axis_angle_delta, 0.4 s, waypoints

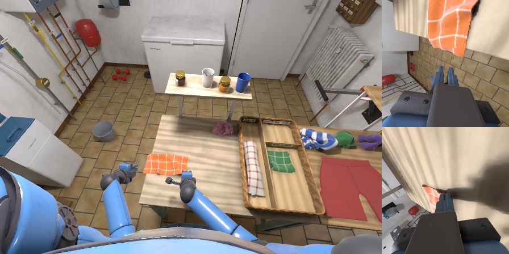R 418 73 26, 62 18 -76, -78 0 -63, 2. L 427 355 35, 63 -7 -78, -78 0 -63, 12. Base. Head 6 54. Camera 103 7 917, 58 6 -81, 10 -99 0

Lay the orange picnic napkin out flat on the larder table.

right gripper: 0.3
left position: 0.0 0.4 0.1; rotation: 0.88 0.33 -0.34 0.1
base: 0.0 0.0 0.0
